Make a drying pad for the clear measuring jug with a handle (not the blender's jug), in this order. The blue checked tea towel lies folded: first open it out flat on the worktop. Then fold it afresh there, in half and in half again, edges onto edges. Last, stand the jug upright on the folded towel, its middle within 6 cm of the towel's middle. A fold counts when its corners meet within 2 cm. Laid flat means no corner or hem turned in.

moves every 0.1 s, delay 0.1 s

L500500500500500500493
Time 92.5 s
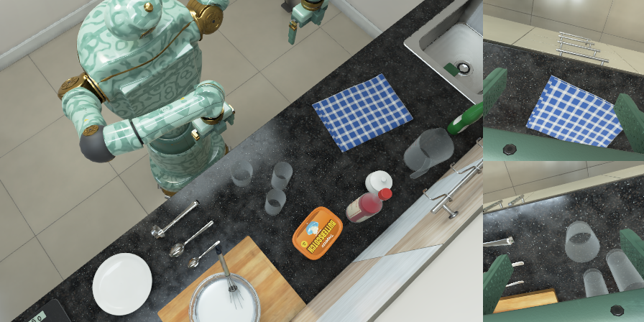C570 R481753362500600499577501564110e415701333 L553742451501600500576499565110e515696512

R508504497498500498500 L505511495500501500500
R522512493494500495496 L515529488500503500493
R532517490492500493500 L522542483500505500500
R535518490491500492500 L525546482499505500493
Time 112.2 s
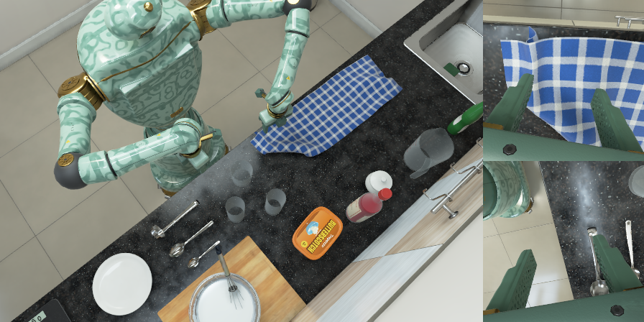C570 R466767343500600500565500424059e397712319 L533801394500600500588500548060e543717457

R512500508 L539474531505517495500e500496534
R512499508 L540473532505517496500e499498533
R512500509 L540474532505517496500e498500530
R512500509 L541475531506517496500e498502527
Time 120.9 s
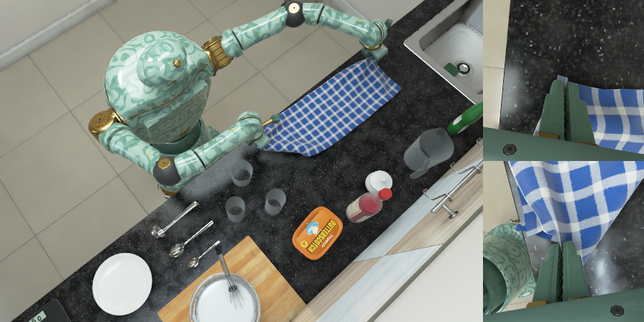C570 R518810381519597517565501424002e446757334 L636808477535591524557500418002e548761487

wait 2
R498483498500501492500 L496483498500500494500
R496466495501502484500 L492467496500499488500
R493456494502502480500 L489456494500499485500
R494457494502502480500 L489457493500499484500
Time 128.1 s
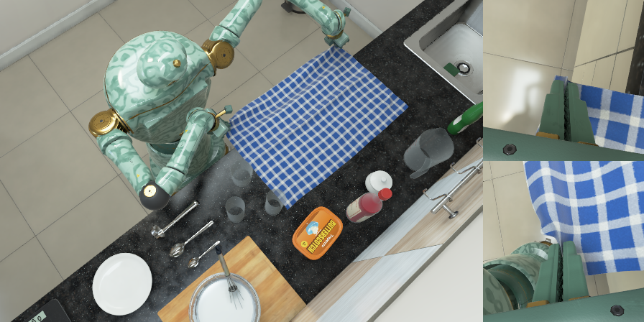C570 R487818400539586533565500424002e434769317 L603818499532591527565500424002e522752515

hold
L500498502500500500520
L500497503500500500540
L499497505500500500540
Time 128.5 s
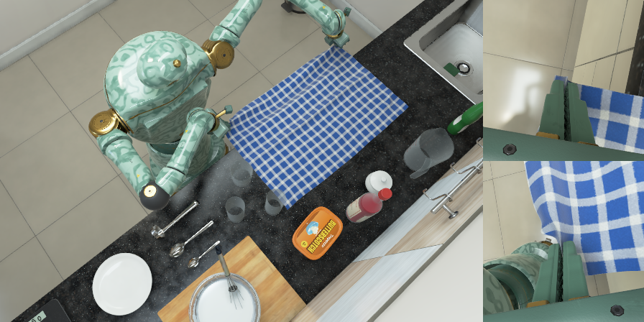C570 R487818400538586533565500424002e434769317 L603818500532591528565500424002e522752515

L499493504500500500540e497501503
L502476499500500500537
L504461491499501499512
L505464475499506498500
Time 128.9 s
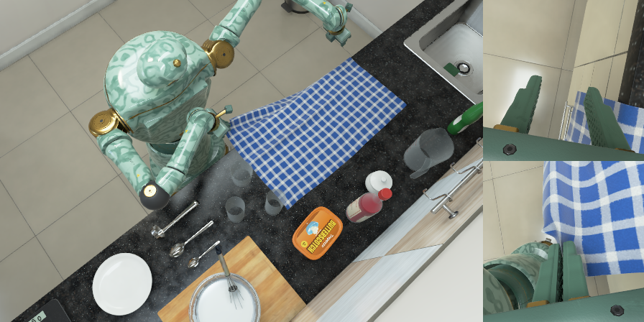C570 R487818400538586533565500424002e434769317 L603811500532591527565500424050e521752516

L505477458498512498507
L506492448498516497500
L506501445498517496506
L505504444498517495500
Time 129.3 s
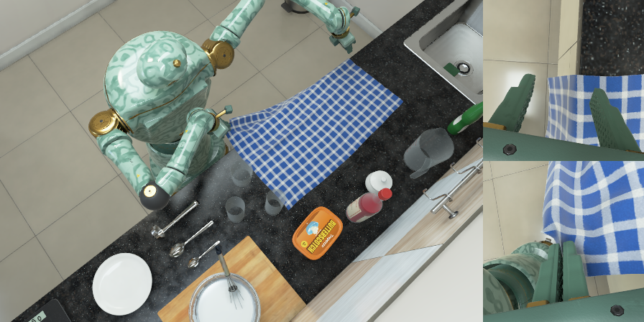C570 R487818400538586533565500424002e434769317 L606803482539590519550496414063e524751513

L504504444498517494506
L504504444498516493500e520526490
L505504443498516493506
L505504443499517493500
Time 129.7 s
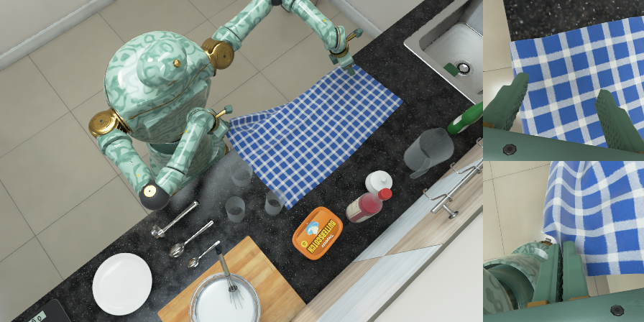C570 R487818400538586533565500424002e434769318 L608805459550587507528491404075e532759510

L505503444500517492506
L505504445500516491500
L506504445500515491506e522560463
L506503443501515490500
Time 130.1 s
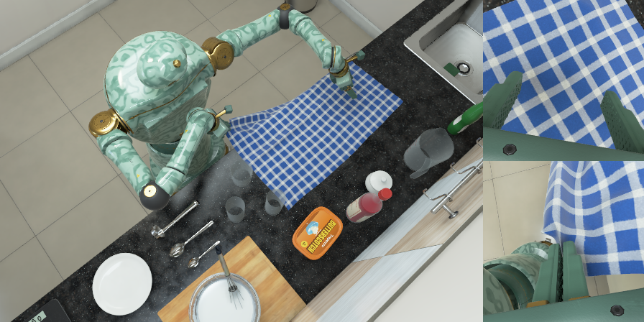C570 R487818400538586533565500424002e434769317 L611808436558581494503490401087e542780500

L505502443501515489506
L504503444501514489500
L504504444502514489507
L504506445502514488500
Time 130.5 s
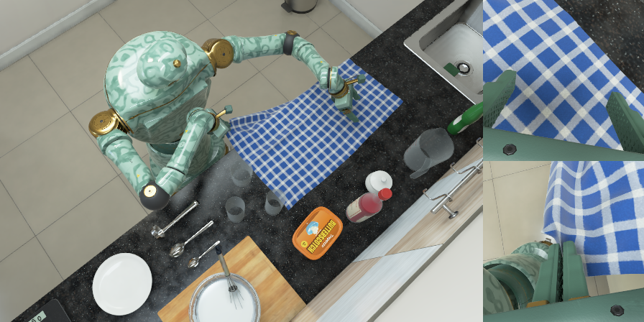C570 R487818400538586533565500424002e434769317 L614809412566573483482493402100e549798483

L504508449502512489500
L503511467501508492500
L501515485
L500517498
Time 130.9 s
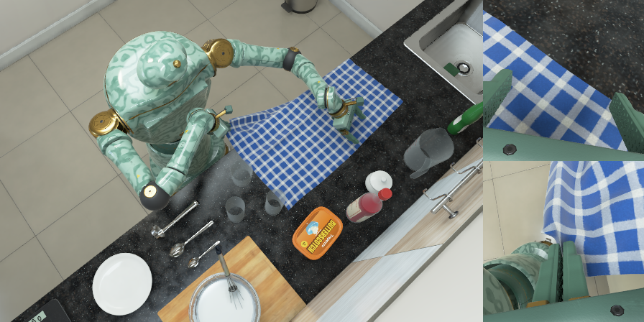C570 R487818400538586533565500424002e434769317 L616813394572565475467500405100e550806470

L499516500
L499510500
hold
L500501501500501500500
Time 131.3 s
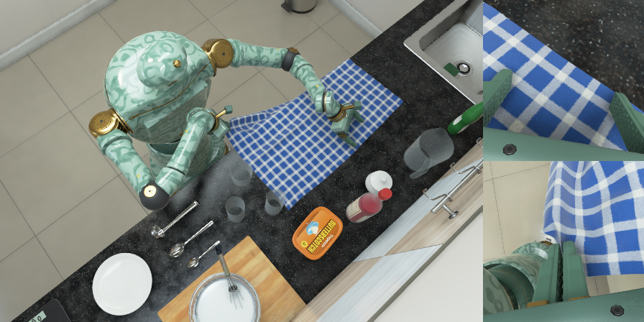C570 R487818400538586533565500424002e434769317 L615818394572564475467500406100e549808471

hold
hold
hold
hold
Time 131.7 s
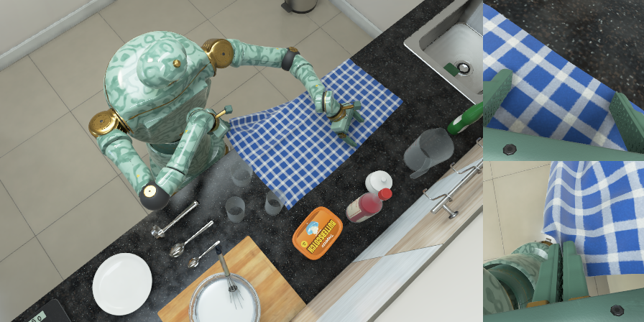C570 R487818400538586533565500424002e434769317 L615818394572564474466500406100e549808471

L500503501
R501500501 L501504501
R509500502 L510504501
R518500503 L520504501500501501500
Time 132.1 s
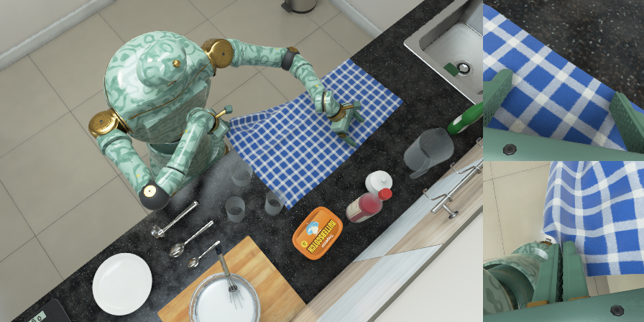C570 R487818400538586533565500424002e434769318 L616818394573564474466501406100e549808471

R524500503 L526504501
R524499503 L527504502499501501500
R523499503 L526503502499502501500
R523499504 L526503502
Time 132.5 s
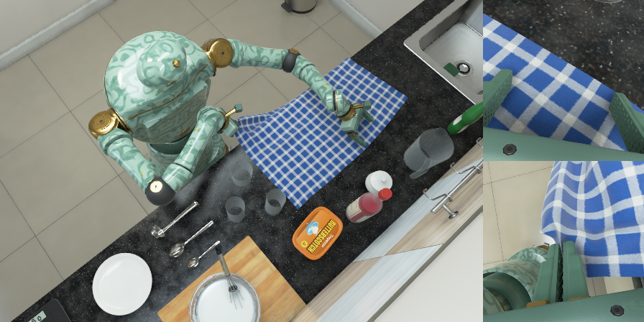C570 R496818402538586533565500424002e438770321 L626819395572564474465501406100e550807468

R524500503 L527503501
R524500503 L526503501499501500500
R523500503 L526503501499502500500
R521499503 L524503502
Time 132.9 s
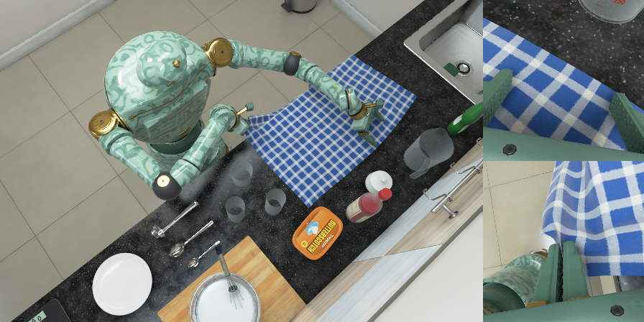C570 R506818403538586533565500424002e443770326 L636819396572564472463501407100e551805464

R514499502 L516503502499501501500
hold
hold
hold
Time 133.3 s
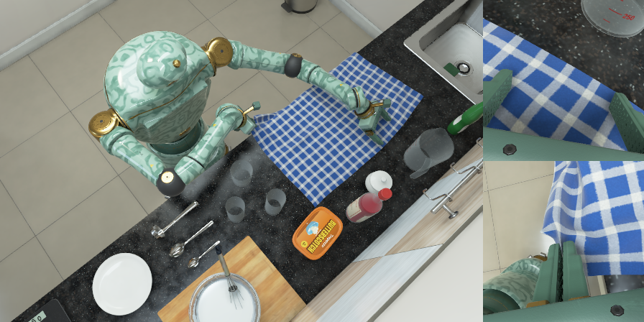C570 R511818404538586533565500424002e445770329 L641819396571564471462501408100e552803460

L501503500
hold
hold
hold
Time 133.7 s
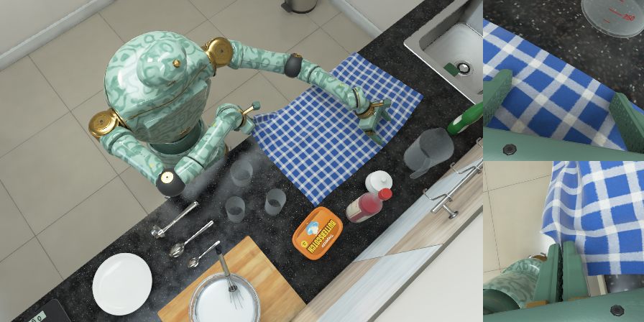C570 R511818404539586533565500424002e445770329 L642819396571564471462501408100e552803460

hold
R509500501 L509503501
R518499501 L518503500
R522499497 L523503496499503501500
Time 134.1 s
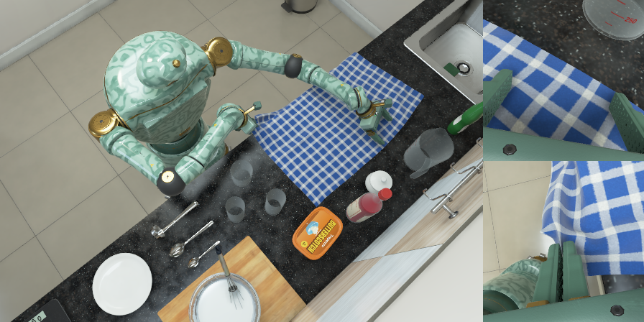C570 R513818404538586533565500424002e446770329 L644819397571564471462500408100e552803459

R520499492 L522503491500505500500
R519499489 L520503487500505500500
R517499488 L518502486499505500500
R511499492 L511502491499504500500
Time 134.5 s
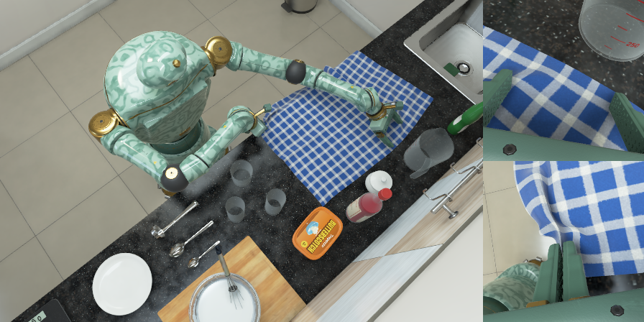C570 R521817401538586533565500424002e448771332 L652819393569564467456501410100e553798449

hold
L501502500500500501497
L500502501500500501490
L500502500500500501505
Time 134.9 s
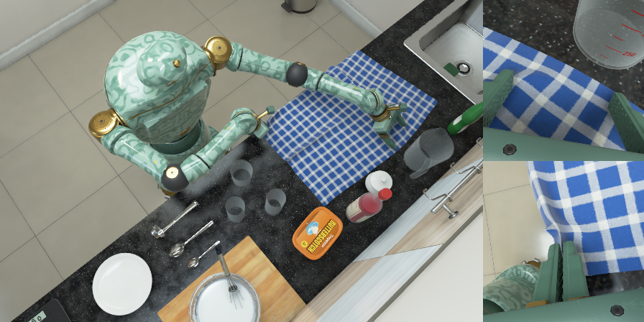C570 R523817399539586533565500424002e449771333 L654819391568564465454501411090e553794444

L500502500499500501509
hold
hold
hold
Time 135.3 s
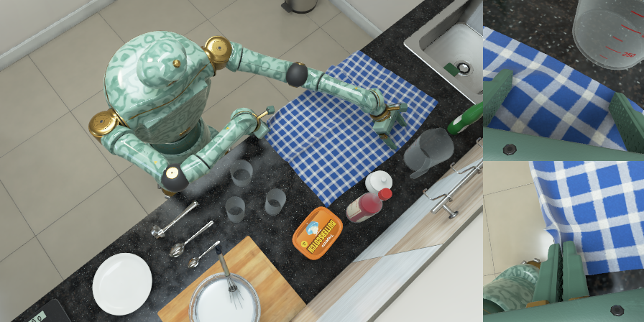C570 R523817399539586533565500424002e449771333 L654819391568564464454500411099e553794443

L499502501500500501500
hold
hold
hold
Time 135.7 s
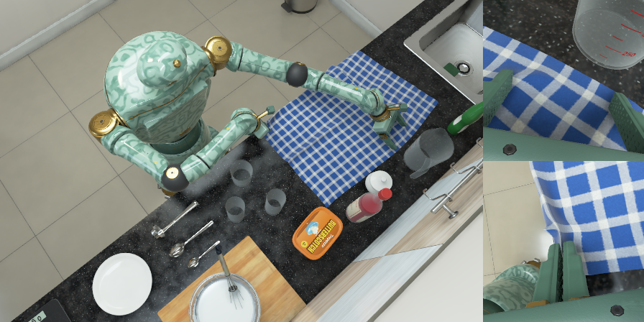C570 R523817399538586533565500424002e449771333 L654819391568564465454500411099e553794444

hold
hold
hold
L494486513500497503500
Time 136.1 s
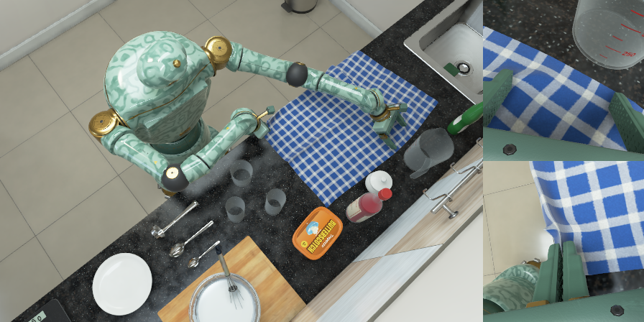C570 R523817399539586533565500424002e449771333 L654819391568564464454500411099e553794444

R499500501 L488472526500494505500
R498499502 L485474540499490508500
R497499502 L485489547499487511500
R498500501 L486499550499484512500
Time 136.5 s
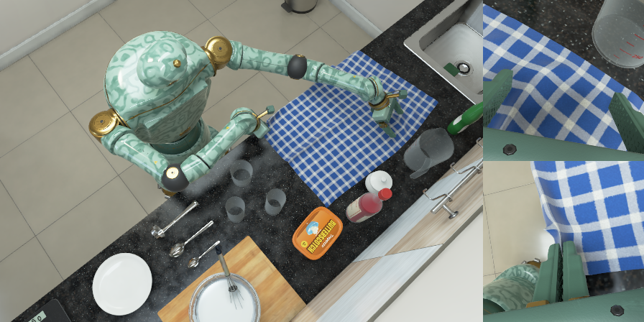C570 R523817400539586533565500424002e449771333 L650811403566569471463496407099e554795453

R498500501 L486500551499483511500
R498500502 L486500551500483511500
R498500502 L486499552501482510500
R498500502 L486500551501482509500
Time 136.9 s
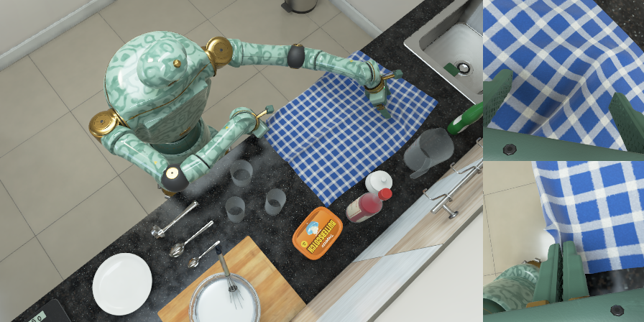C570 R522817400539586533565500424002e448771333 L644811423561578486488492401099e553795465

R498500502 L485500551501481508500
R497500502 L485500551501481508500
R497500502 L486500552502481507500
R498500502 L486500552502481506500
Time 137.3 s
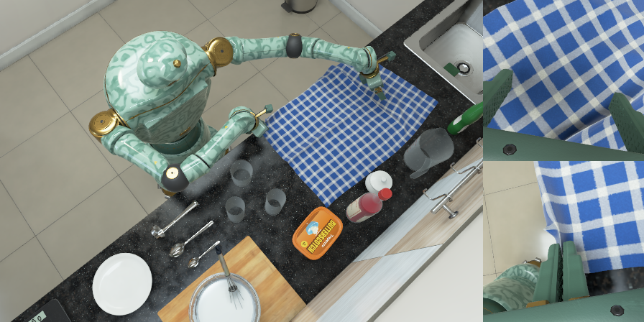C570 R522818401539586533565500424002e448771333 L638811444554584502515493401099e552794477

R498500502 L485500551503480505500
R498500502 L485501551503480504500
R498500501 L486504549503481503500
R498500501 L490509535502487502500
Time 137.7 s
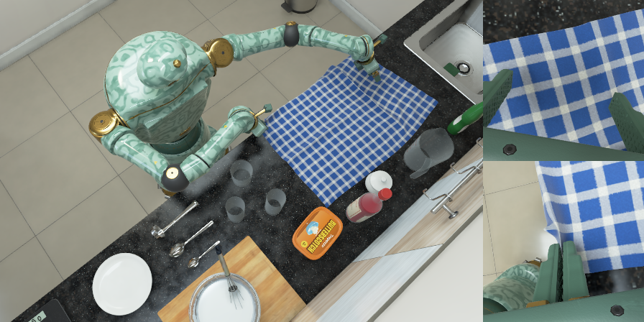C570 R521818401539586533565500424002e448771333 L632812465547586519542498409099e548790488

L494514518501493502500
L497518506
L500517502
L509510502500503500500
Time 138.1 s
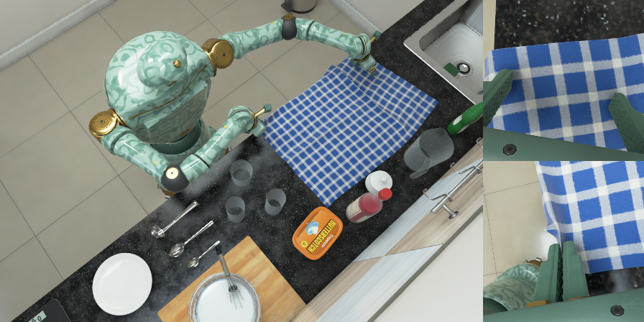C570 R521818401538586533565500424002e448771333 L630818472543587525551500414099e546788494

L518503503500506500500
L524503504500507500500
L525502504499507499500
L525502504499508499500
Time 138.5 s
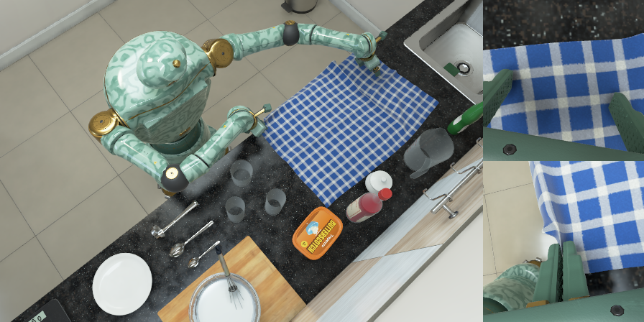C570 R521818401539586533565500424002e448771333 L637819474544587523544501410099e548791489

L523502504499507499500
L516502502500505498500
hold
hold
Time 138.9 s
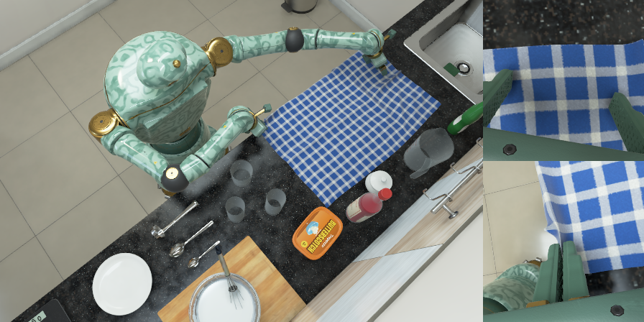C570 R521818401539586533565500424002e448771333 L644819475546587519537501407099e551791481

hold
L501502500499500500500
hold
hold
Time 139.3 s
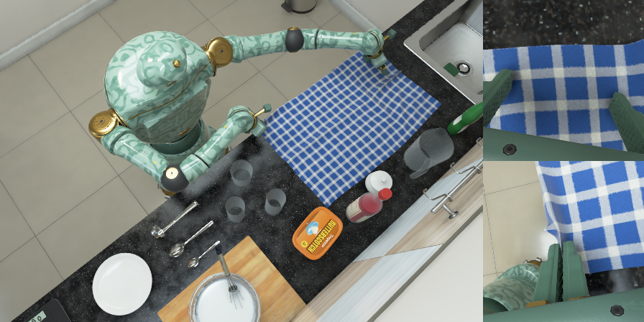C570 R521818401539586533565500424002e448771333 L644819475546587519537501407099e551791481

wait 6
R496500505500500500522 L503502502
R493500509500500500540 L505502504
R491500511500500500536 L506502505
R492496509500500501511 L506499504499500499490
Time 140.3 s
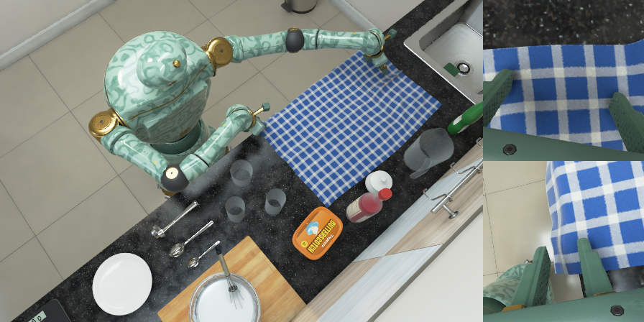C570 R519818403539586533565500424042e448771333 L645819476546587519537501407099e551790480

R494481499499500502500 L504488499500497497490
R495465487498500503507 L501474493502494495490
R497459474497500504500 L497464486503490492471
R500465468496500505500 L496464483504488490500
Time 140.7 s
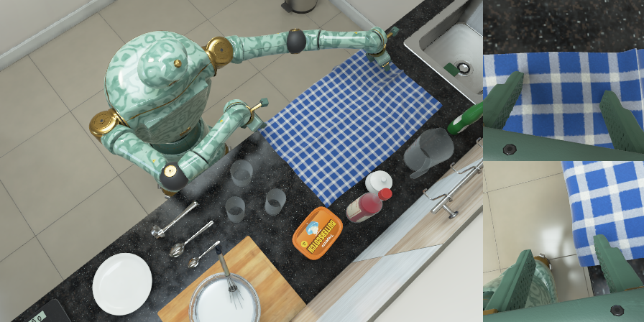C570 R517811403537588531565500424060e447766332 L647815476548585522541501409079e552789478

R502480478 L498477488503492493500
R501492492
hold
hold
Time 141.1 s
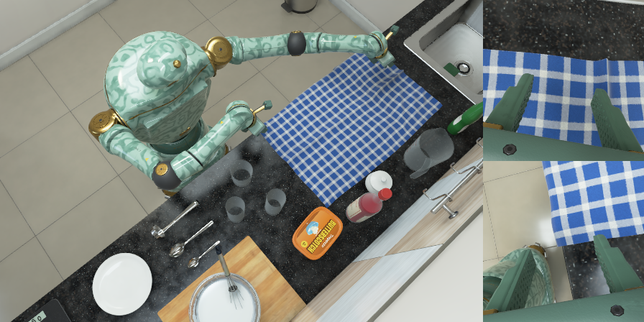C570 R517801394533590528565501424060e445759331 L646805471553579531551500414060e553788475

hold
hold
L499500499
L498500499
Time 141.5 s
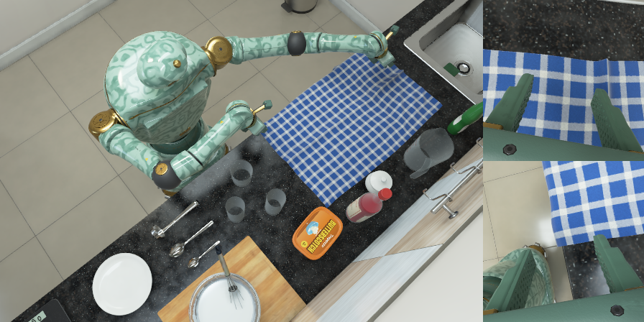C570 R517801394533590528564500424060e445759331 L646805471553579531550500414060e553788475

hold
hold
hold
hold
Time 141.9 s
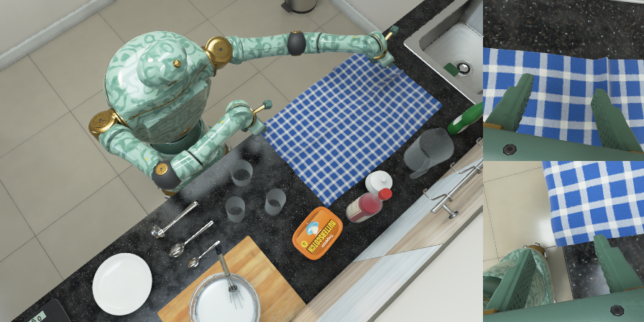C570 R517801394533590528564500424060e445759331 L645805471553579531550500414060e553789476

hold
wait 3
L494498483499507501500
L488497466498515501500
L485497457498518501500
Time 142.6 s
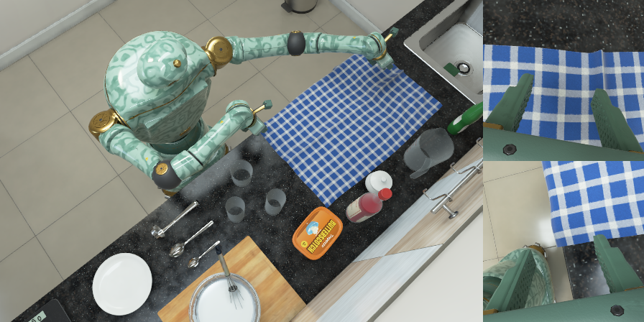C570 R517801394533590528564500424060e445759331 L644805466554580526545499410060e553789476

L485497458498518500500
L485497457498519500500
L485497457498519499500
L485498456497519498500
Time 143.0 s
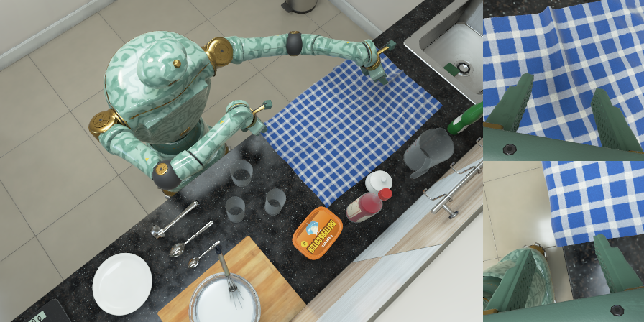C570 R517801394533590528565500424060e445759331 L639804448559580510520497402060e552792478

L485498455498519497497
L485499453498518497500
L485500450498518497500
L485502448499518497500
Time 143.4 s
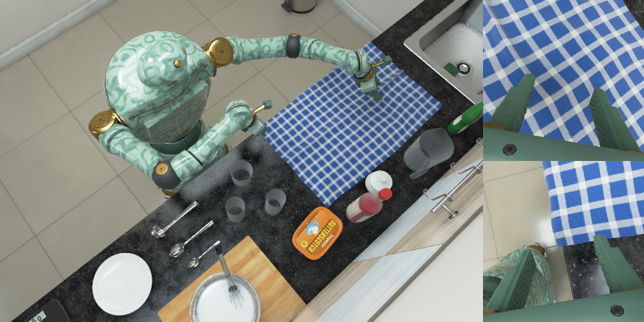C570 R517801394533590528564500424060e445759331 L633803429563577491493494400057e551795477

L485503447499518496496
L485504446499517496500
L485505446499516496497
L486506446499515496500
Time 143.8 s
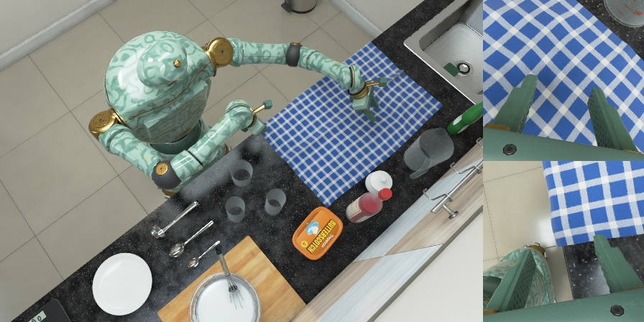C570 R517801394533590528564500424060e445759331 L628805406562574475468495405050e552799470

L486507447499515497496
L486507447498514497500
L487507447498513496497
L487508447498513495500
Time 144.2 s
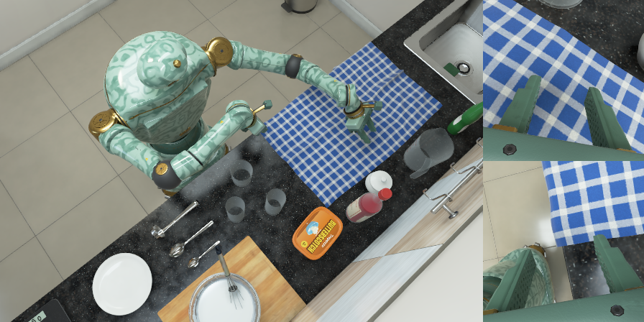C570 R517801394533590528564500424060e445759331 L622809383559571461449495414043e552802458

L487507447498514494497
L486507447498513494500
L487507451499512494500
L492504468499508496500
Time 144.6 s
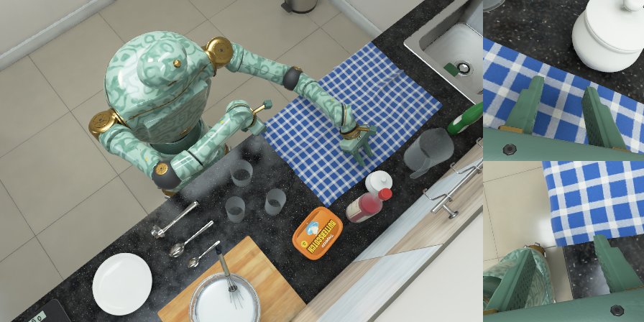C570 R517801394533590528564500424060e445759331 L617812361555566449433499426040e551804446

L497501489
hold
hold
hold
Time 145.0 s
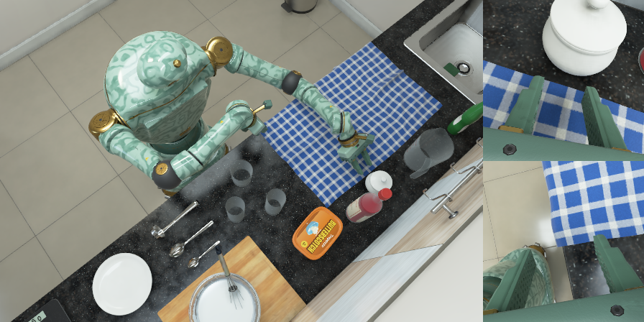C570 R517801394533590528565500424060e445759331 L616813355554564446430500429040e550805441

R500500500
hold
hold
hold
L501506494500504500500
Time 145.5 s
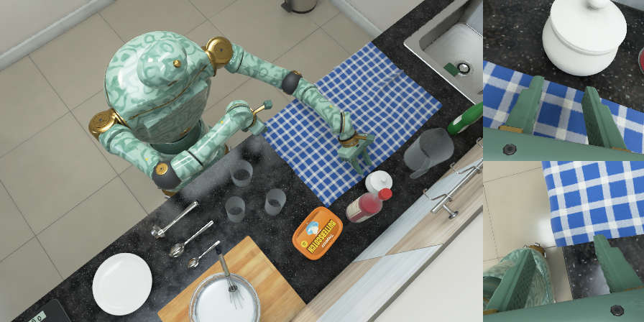C570 R517801394533590528564500424060e445759331 L616813355554564446430500429040e550805441

L503514488500508500500
L502516490500507500500
L501512495
L503507495
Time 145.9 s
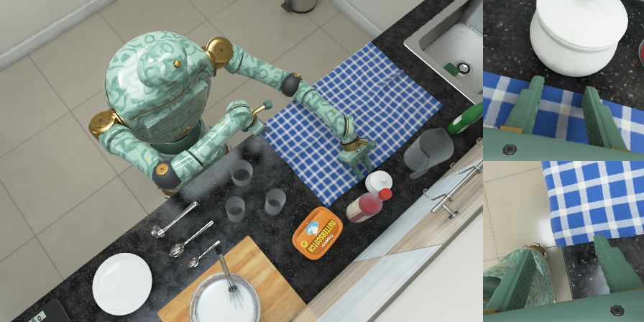C570 R517801394533590528564500424060e445759331 L617818352550565442424500435040e549805439

L507502492
L509502489
L510502489
L509502489
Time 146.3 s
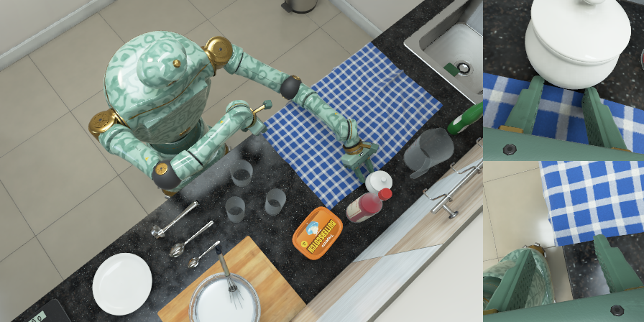C570 R517801394533590528564500424060e445759331 L620819348550564442424500435040e549804435

L509502490
L505502493
L502502497
hold
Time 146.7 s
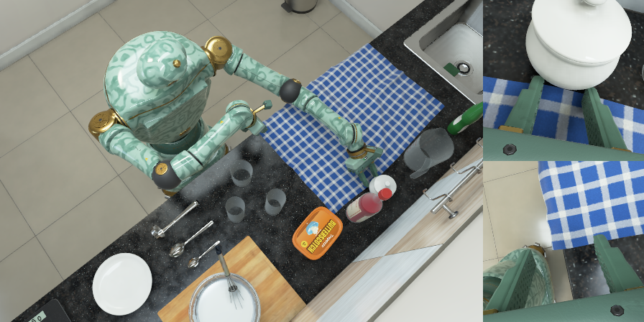C570 R517801394533590528564500424060e445759331 L623819345550564442424500435040e548800429

hold
hold
L500492517500498501500
L501483535501496501507
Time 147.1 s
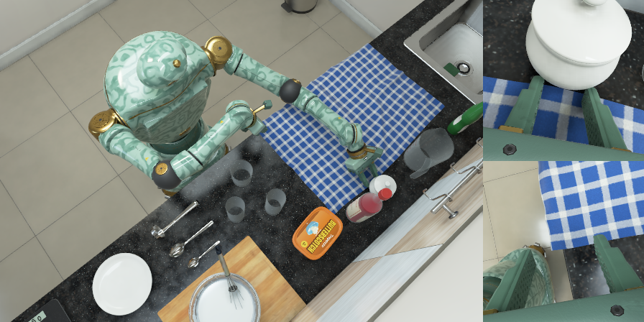C570 R517801394533590528564500424060e445759331 L623819345550564442424500435040e548800429

L509483547501492501500
L518491550501489502512
L524497551501488502500
L525499551502488501506
